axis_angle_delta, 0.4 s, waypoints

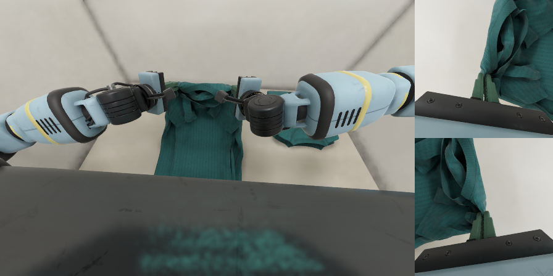R 536 -63 1063, 89 21 -40, 40 0 91, 3. L 537 146 1065, 86 -34 -38, -41 1 -91, 4. Base. Camera 142 5 1373, 53 4 -85, 7 -100 0

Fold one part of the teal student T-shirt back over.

right position: -1.3 -0.1 0.0; rotation: -0.11 0.98 -0.16 0.7; gripper: 0.0
left position: -1.3 -0.1 0.0; rotation: -0.10 0.99 0.09 0.6; gripper: 0.0
base: 1.3 0.1 0.0
